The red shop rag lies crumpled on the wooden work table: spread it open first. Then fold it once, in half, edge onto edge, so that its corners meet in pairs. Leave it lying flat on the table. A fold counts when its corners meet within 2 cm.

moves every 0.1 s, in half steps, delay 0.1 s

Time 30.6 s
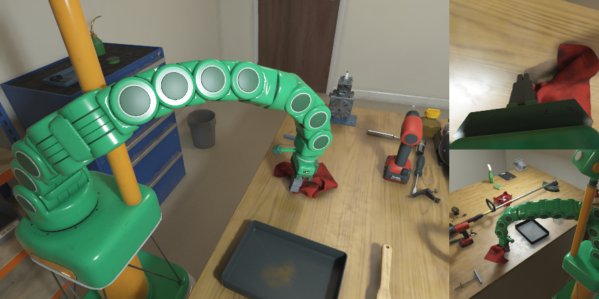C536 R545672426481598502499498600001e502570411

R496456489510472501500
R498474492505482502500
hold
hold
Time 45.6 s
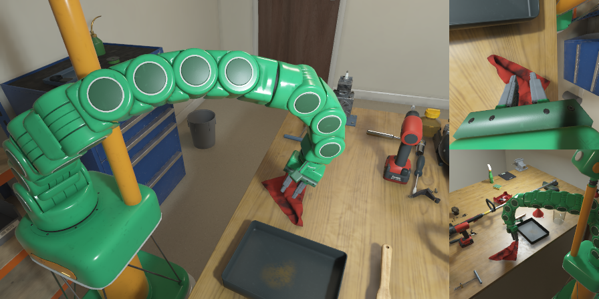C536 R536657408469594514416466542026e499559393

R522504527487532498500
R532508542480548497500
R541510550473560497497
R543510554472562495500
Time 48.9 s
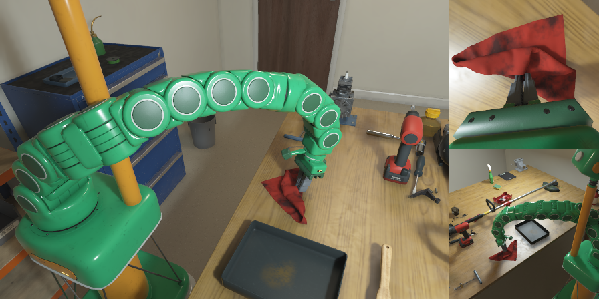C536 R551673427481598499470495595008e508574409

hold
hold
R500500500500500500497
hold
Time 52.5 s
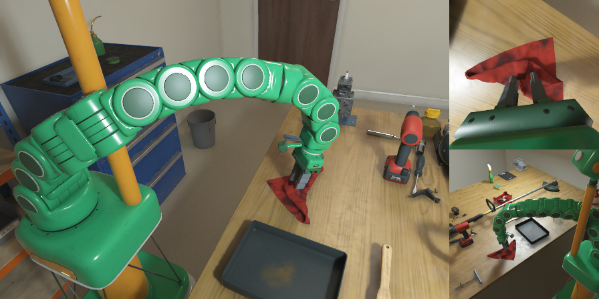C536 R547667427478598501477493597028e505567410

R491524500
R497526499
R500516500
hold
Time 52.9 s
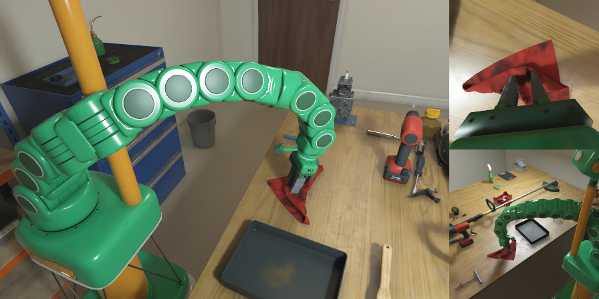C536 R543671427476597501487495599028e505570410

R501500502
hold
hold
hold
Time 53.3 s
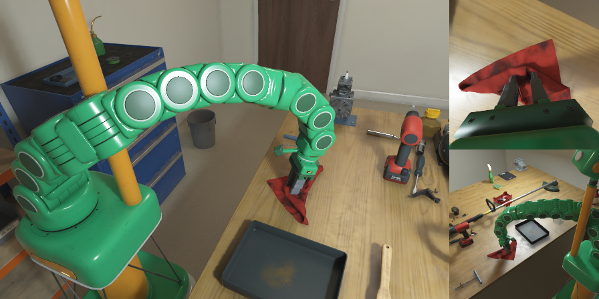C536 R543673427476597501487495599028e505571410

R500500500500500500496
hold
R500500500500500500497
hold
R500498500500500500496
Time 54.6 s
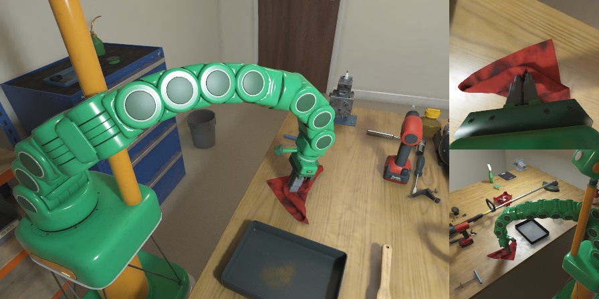C536 R543673427476597501487496599009e505571410

hold
R500500500500500500505
hold
R500500500500500500497
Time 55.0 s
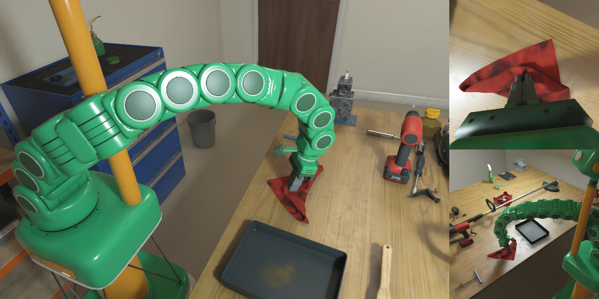C536 R543673427476597501487496599005e505571410

hold
hold
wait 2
R500498500500500500505
hold
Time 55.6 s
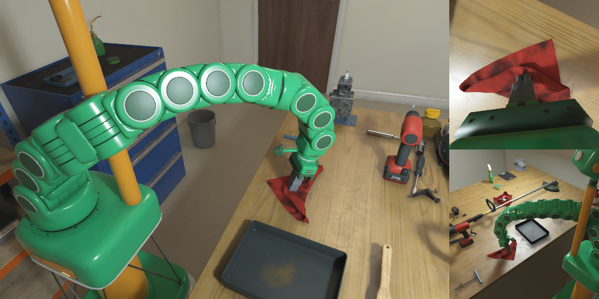C536 R543673427476597501487495599002e505571410

R500500500
hold
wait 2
R507482496504494498500
R514464492505488497500
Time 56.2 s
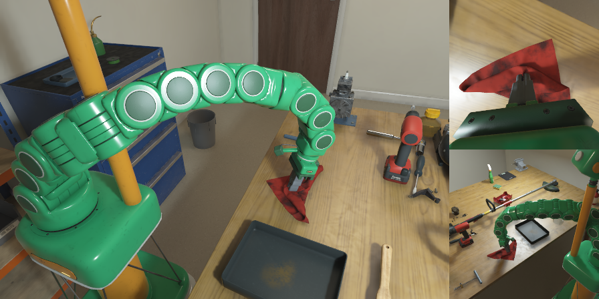C536 R544672427476597501486495599002e505571410

R515460490506488494500
R513466491505490497500
R506480494504492498500
hold
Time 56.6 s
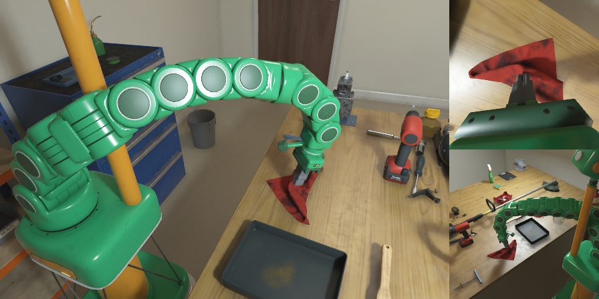C536 R547664425479598504478492597002e504567407

R500500500500500500500
hold
hold
R508484493501498497500
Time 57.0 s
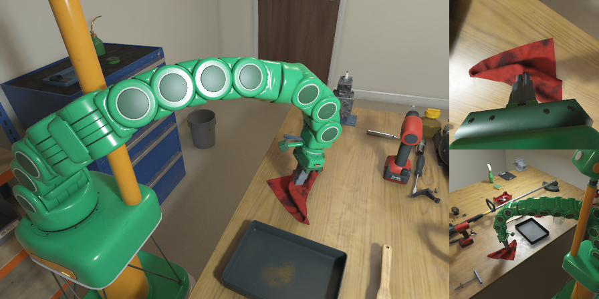C536 R547664425479598504477491597002e504566407

R520470487500494496500
R532458480501492493500
R539454476500492488500e502474483
R545454473501492486500e500474484
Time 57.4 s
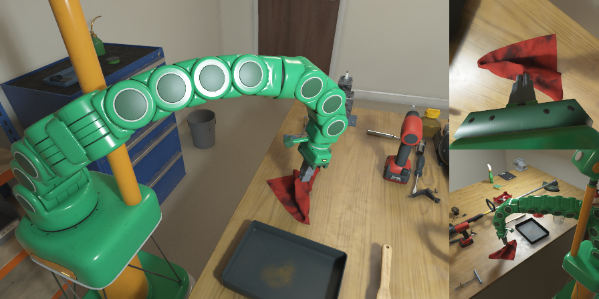C536 R552657422483599503473492596002e504564404

R545458473499492487500
R538468477500494488500
R527480483500496491500
R515488490499498494500
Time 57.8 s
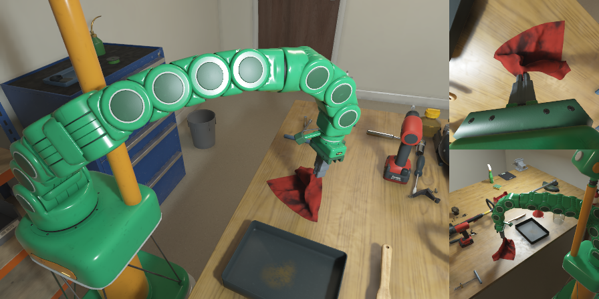C536 R560650417491600503468494594002e504560400

hold
hold
hold
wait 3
R519498489498496496500
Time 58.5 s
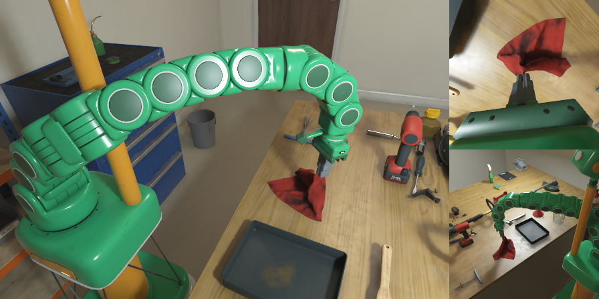C536 R562648416494600503467495594002e504559399

R539498479497492490500
R549498473495490487500
R553498471495488487500
R549498473495490487500
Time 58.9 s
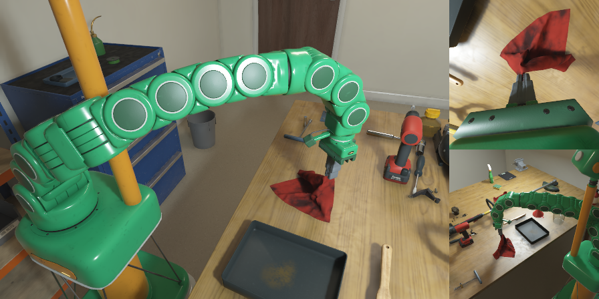C536 R569648412499600500462500592002e506562396

R542496477494492489500
R522500486497496495500
R506500494
hold
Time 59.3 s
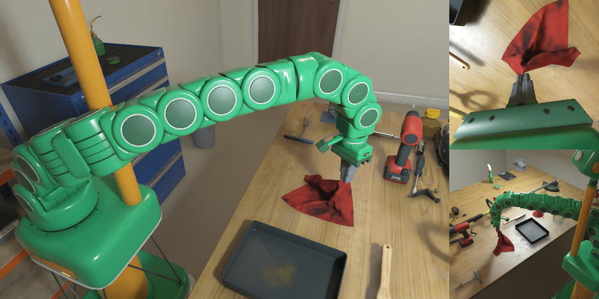C536 R577648407506600497457505590002e509566393

hold
R500500500
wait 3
R521508493500508496500
R546520484502516492500
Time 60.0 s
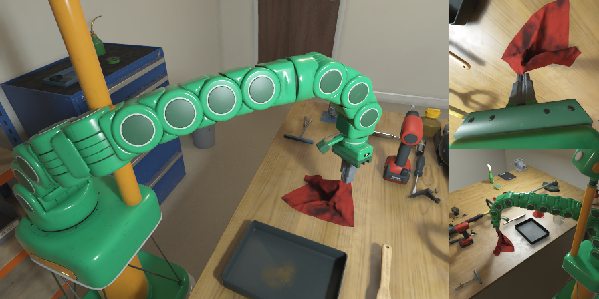C536 R577647407506600497457505590002e509566393

R558528482503520489500
R562534480504522486500
R555544484504526486500
R550546487504528486500
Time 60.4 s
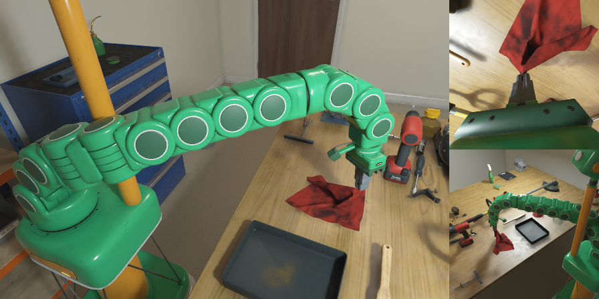C536 R587652404511599498468505595002e516575390

R543548490505524488500e516532500
R535548492506522490500
R521546493505520493500
R513542495503516494510
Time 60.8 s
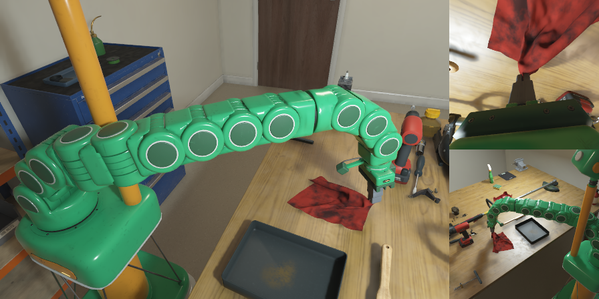C536 R598664401520598499489503599002e520584389

R505536497503510496505
R498528501501504497513
R498514501
R500498500500500500521
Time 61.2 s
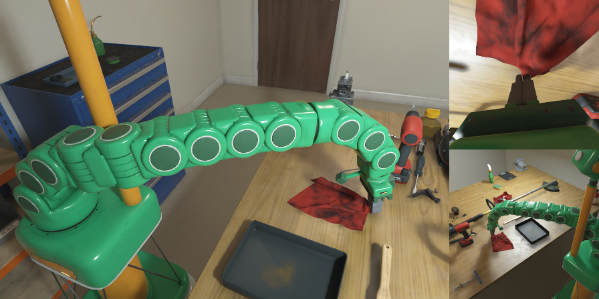C536 R600672400522598499497501600005e521588389

R500478500
R496458502
R484438500502498504500
R470428496505498509500
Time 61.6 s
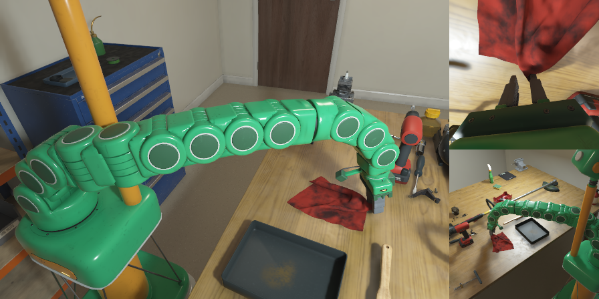C536 R600668400522597499497501600027e520585389

R460442497505500513500e490450490
R460464502506500515500e492462493
R476482502
hold
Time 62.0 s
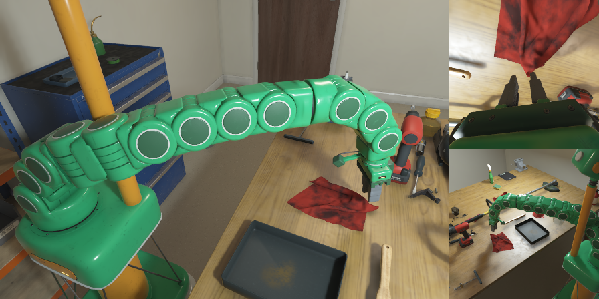C536 R592656400515599503497497600027e517574387

R496502500
hold
hold
hold
R491500509498480501500
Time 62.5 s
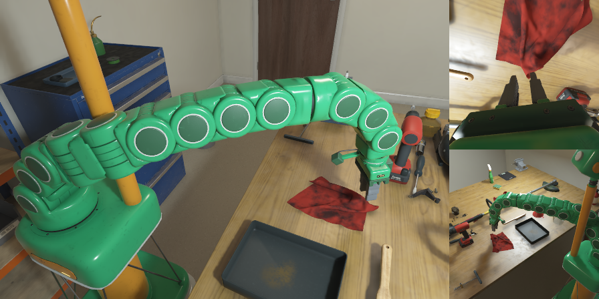C536 R591655400514599504497497600027e517573387

R480502522498456501500
R472502536500436500500
R468502542500422500500
R467502548499414498500
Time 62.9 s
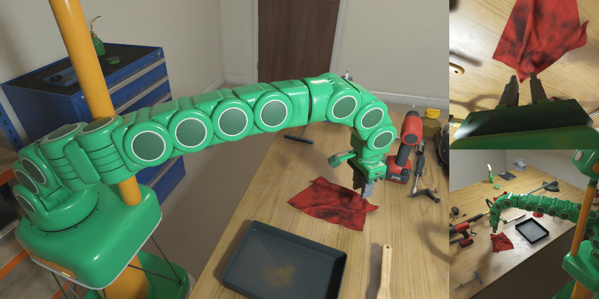C536 R588656403512599505475498597027e515575386

R464504547497412499500
R463506550499412498500
R462510548499412498500
R464508547503412496500
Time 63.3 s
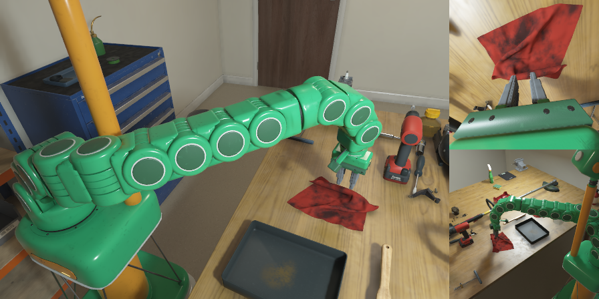C536 R579657415507599510417500555027e511584385

R464512547504412495500
R464512547505412493500
R463516545507412492503
R463516545507414492500
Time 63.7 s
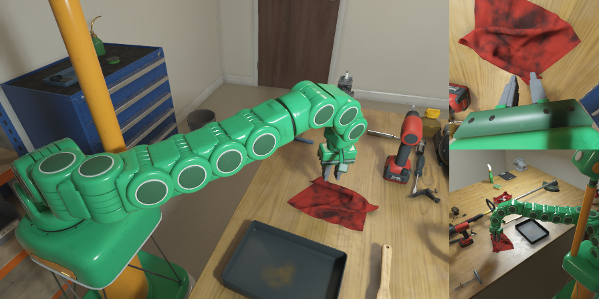C536 R571660425502599515400503491027e508591387

R467514543505420493500
R474512535504434495500e498492517
R480508522503454496500e501470511
R489504508501476497500e499476507
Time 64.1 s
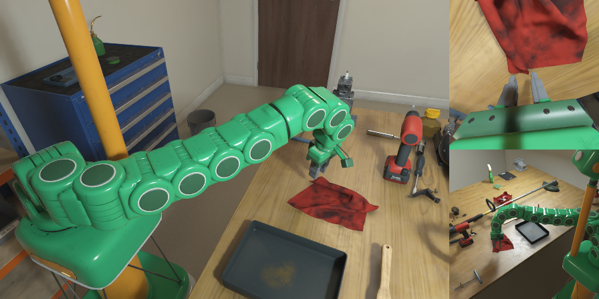C536 R564663434497598519423509437030e506594390

R497500504e501492502
hold
hold
R499516498e502492504
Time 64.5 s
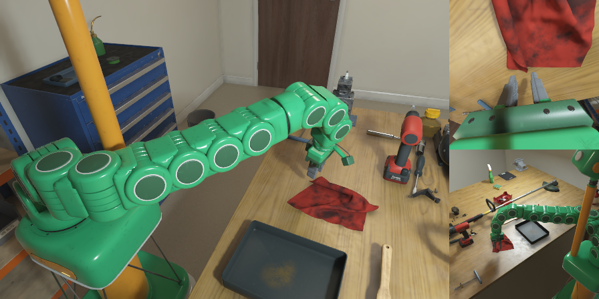C536 R563664435496598519430511429030e506591391

R500534496e504486507
R500536496e504482511
R500530496500500500500e505480513
R499526498e503486514
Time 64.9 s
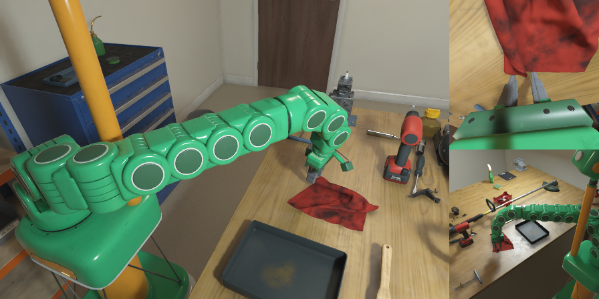C536 R563669435495598519430510429030e507589392

R499520503e503490514
hold
R503502501
R502500499
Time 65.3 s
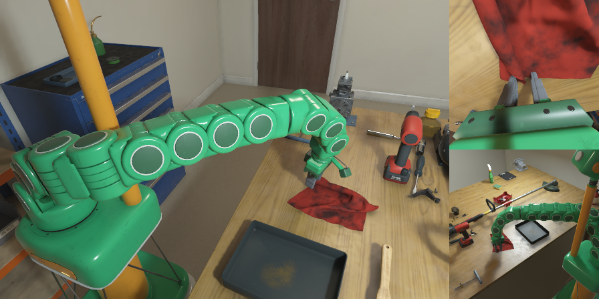C536 R563674435495598519430510429030e508587395

hold
hold
R500498500500500500496
hold
R500500500500500500496
